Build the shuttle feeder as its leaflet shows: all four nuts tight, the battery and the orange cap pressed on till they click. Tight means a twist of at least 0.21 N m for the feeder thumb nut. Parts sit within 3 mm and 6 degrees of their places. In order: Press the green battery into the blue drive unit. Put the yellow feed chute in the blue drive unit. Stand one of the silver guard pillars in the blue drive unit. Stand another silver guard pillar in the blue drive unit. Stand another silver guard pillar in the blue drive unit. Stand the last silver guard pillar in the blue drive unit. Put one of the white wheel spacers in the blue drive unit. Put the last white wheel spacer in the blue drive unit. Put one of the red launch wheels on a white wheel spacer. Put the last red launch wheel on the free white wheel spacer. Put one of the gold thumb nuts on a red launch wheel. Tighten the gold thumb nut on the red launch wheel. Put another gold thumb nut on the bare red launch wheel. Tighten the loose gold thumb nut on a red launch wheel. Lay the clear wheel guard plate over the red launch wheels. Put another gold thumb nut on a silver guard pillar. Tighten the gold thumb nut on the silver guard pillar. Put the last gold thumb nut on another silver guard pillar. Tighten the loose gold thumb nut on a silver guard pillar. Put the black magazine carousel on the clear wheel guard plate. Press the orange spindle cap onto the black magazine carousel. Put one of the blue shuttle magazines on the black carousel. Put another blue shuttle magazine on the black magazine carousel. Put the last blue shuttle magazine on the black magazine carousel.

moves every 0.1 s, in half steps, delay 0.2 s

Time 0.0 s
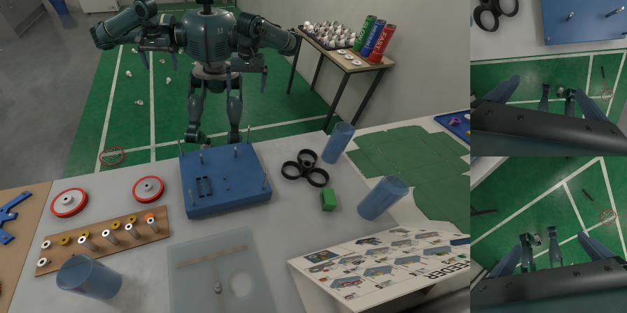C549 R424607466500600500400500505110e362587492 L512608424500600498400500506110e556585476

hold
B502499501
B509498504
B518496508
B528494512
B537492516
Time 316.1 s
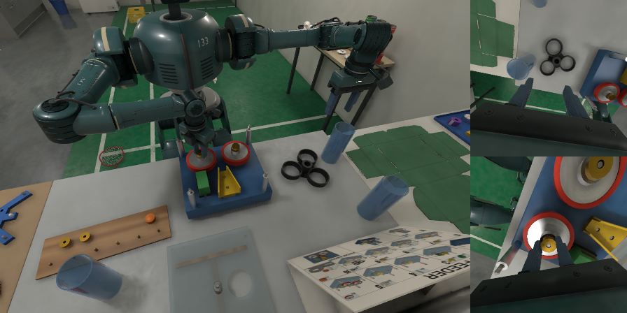C549 R471641376500600501583501444027e404576343 L583602386501600498403500475060e587570456

R500500498500522500500
hold
hold
R502500500500504500522
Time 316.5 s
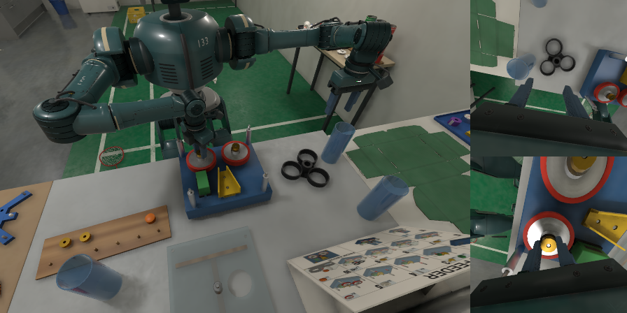C549 R471641376500600501573501432028e404576343 L583601386501600498403500475060e587570456

hold
hold
hold
hold
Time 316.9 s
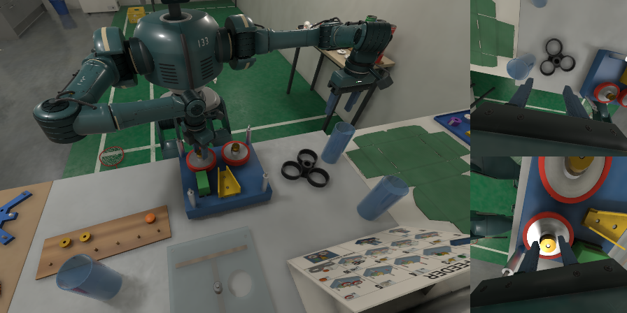C549 R471641376500600501572501431037e404576343 L583602386500600498403500475060e587570456

hold
R500498500
R498488500
R498474500
R498458500
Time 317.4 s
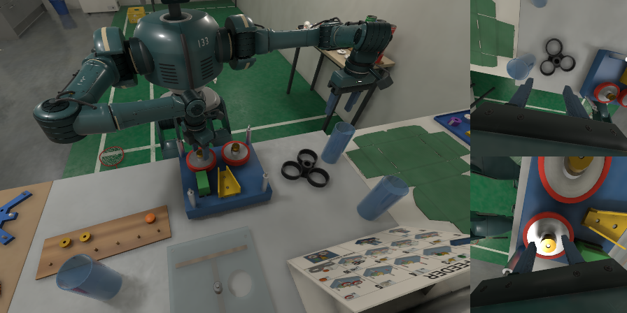C549 R471641376500600501572501430050e404576343 L583602386500600498403500475060e587570456

R500446498
R496450492500492500500
R489462482500484500500
R478472461500476500500
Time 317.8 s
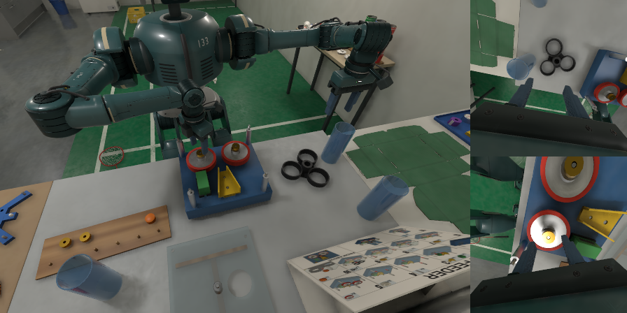C549 R471632376500600501572501431050e403572343 L583602386500600498403500475060e587570456

R470476441500470500500
R468482437500468500500
R470486443500468500500
R470488449498468500500
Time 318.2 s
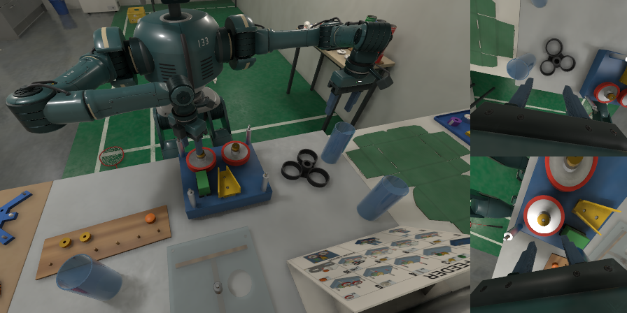C549 R466626366500600501584500446050e396569343 L583602386500600498403500475060e587570456

R470488451498468500500
R472488451500468500500
R474488449500466500500
R472490447500466500500
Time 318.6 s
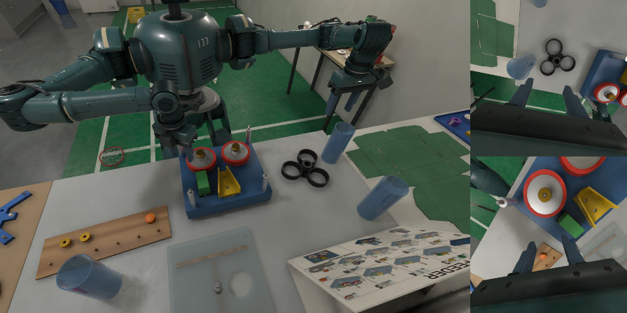C549 R460623357500600500593500464050e386569345 L583602386500600498403500475060e587570456

R468490447500468500500
R468488449500468500500
R470486453498468500500
R479488465498476500500
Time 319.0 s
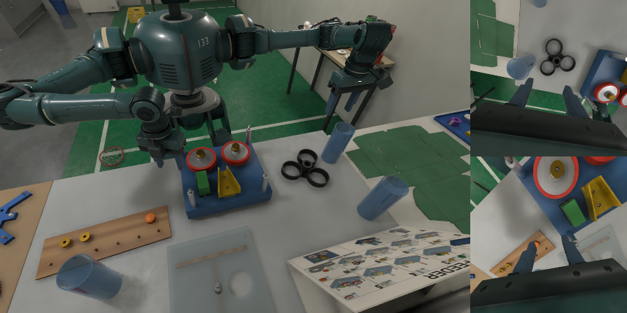C549 R454621346500600501599500487050e379570346 L583602386500600498403500475060e587570456

R487492476500484502500
R496498488
R500500496500498500500
hold
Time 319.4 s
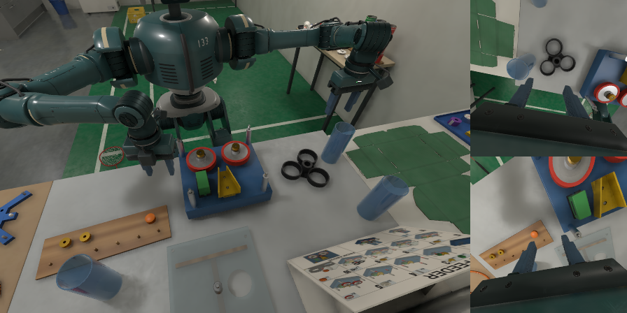C549 R449619338499600501600501506050e375570348 L583602386500600498403500475060e587570456

hold
B500501504
B501504517
B501508534
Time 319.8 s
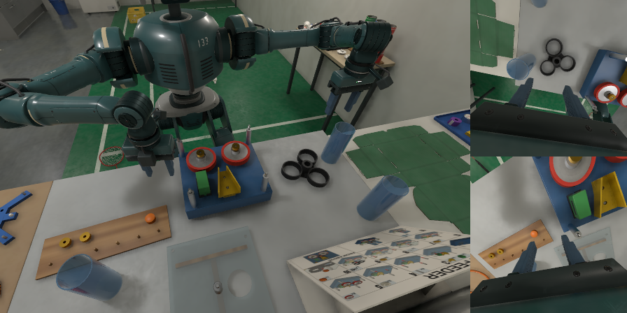C549 R449619337500600501600500506050e375570348 L583602386500600498403500475060e587570456

B502512550
B502514561
B502516568
B502516569
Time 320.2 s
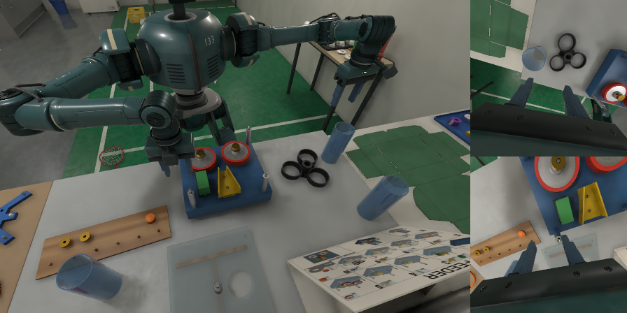C549 R465619339500600501599500517050e387570342 L593602401501600499406500465060e589570468

B502515564
B501513554
B501510539
B501505522
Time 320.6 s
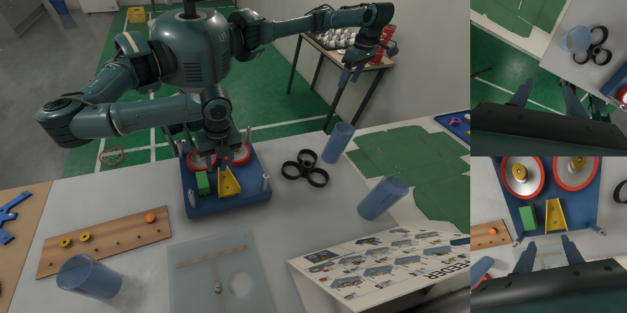C549 R490619344499600501594501534050e416570333 L606602428501600498414500449060e589570497

hold
hold
hold
hold
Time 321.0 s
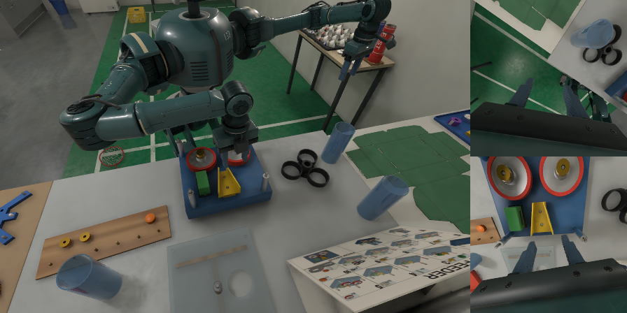C549 R501619348499600500591501541050e428570331 L609602440501600499418500443060e588570508

hold
hold
hold
R497504480498494500500
R494510456498488498500
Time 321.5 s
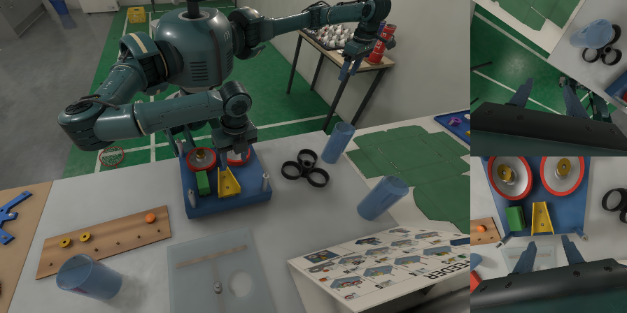C549 R501619348499600500591500541050e428570331 L609602440501600499418500443060e588570507

R489518426498480496500
R488522404496474496500
R486520394494472496500
R484516395494472496500
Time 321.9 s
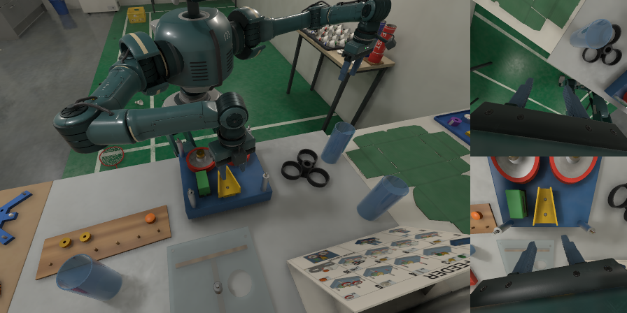C549 R499621337501600499586499550050e425571331 L609602440501600499418500443060e588570507

R480514395494470496500
R480514397494470496500
R482518397494472494500
R486524396494472494500
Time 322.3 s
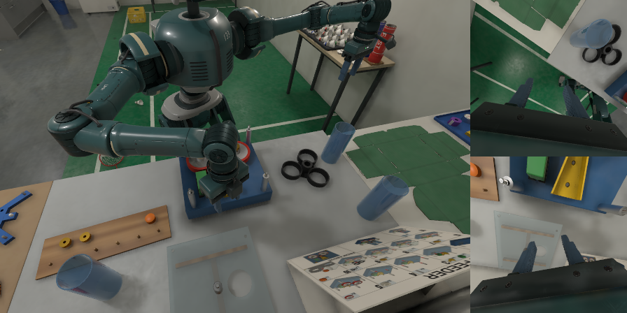C549 R496625314504600496574500567050e420574331 L609602440501600499418500443060e588570507

R488532400494472496500
R490540408494474496500
R491548412496476496500
R493556416496476496500
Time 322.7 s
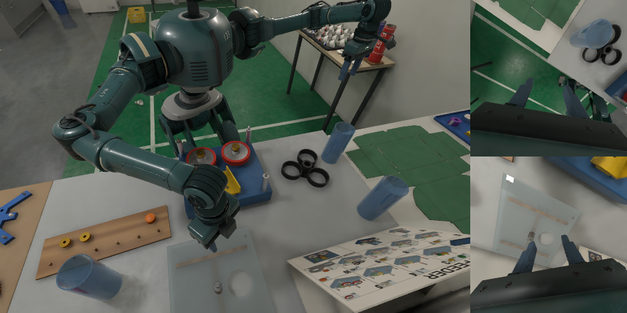C549 R493631293508599494559500581050e421577331 L609602440501600499418500443060e588570507

R493558426498480496500
R496556444498484496500
R499552466
R501550484
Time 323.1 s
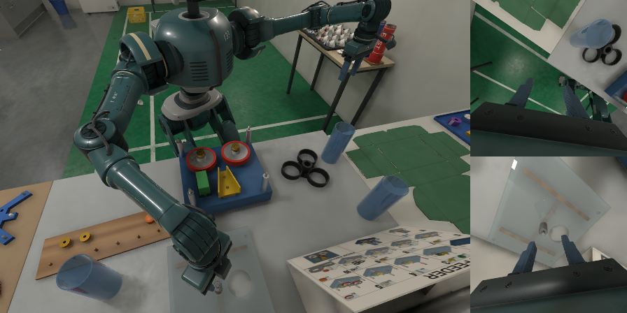C549 R490642276512599494546500589050e428582331 L609602440501600499418500443060e588570507

R504538494498498500500
R502524500
R502510502
hold
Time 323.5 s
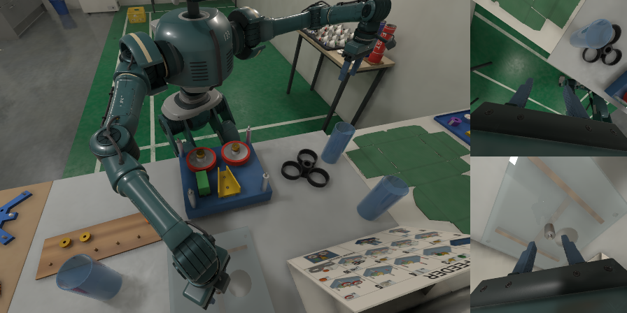C549 R490651273513599494543500590050e433587332 L609602440501600499418500443060e588570507

hold
R502504502500500500494
R502512502
R502522504
R504526504
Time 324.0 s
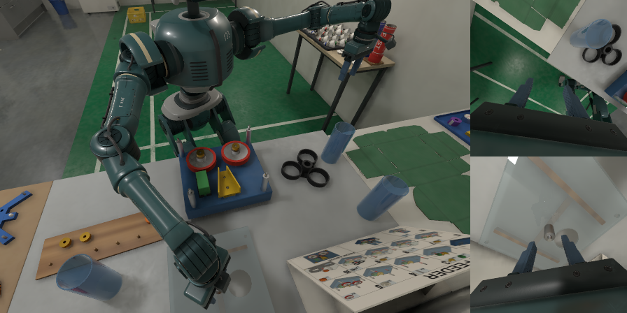C549 R491652273513599493543501590048e433588332 L609602440501600499418500443060e588570507

R504528502
R504528500
R502526500
R502522500
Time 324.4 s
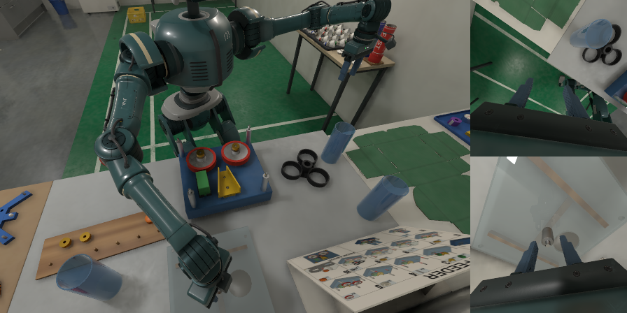C549 R491657274513599494543500590044e435590332 L609602440501600499418500443060e588570507

R500522500
R500522500
R500518500
R502512500
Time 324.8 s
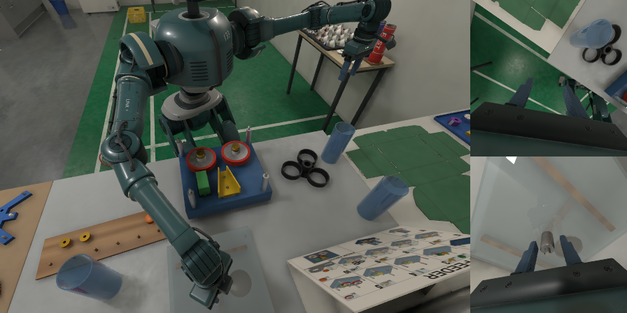C549 R492662274513599494543500590044e437593333 L609602440501600499418500443060e588570507

hold
hold
hold
R498500500500502500460
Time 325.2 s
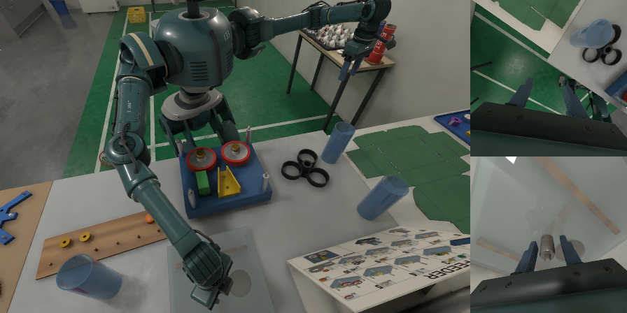C549 R492665274513599494543500590044e438594333 L609602440501600499418500443060e588570507

R496500500500502500460
R496500500500500500460
R498502500500500500467
hold
R500502502500500500500
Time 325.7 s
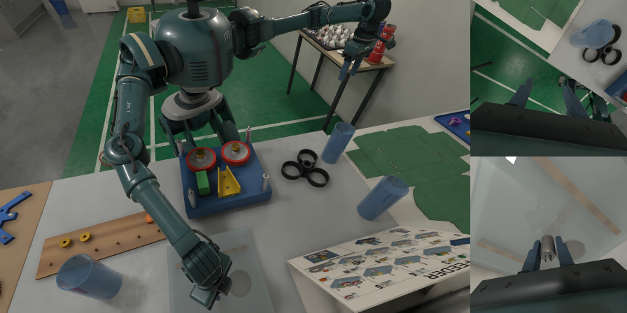C549 R491665274513599493544501590024e437594333 L609602440501600499418500443060e588570507

hold
hold
hold
hold
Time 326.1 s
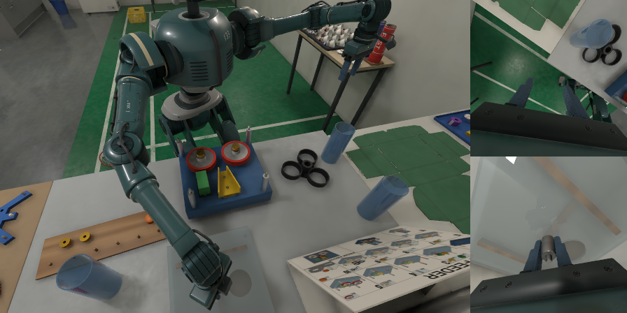C549 R491665274513599493543500590023e437594333 L609602440501600499418500443060e588570507

hold
R500496500
R500490502
R498480502
R498466502
R500456504
R502446506
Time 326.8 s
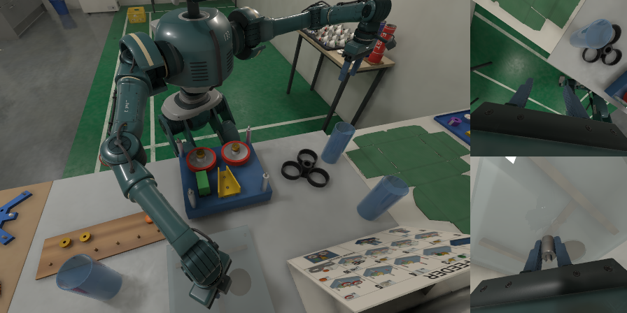C549 R491663274512599494544500590023e436593333 L609602440501600499418500443060e588570507

R502436510
R503428516
R501424520e472460495
R499424520e472460497
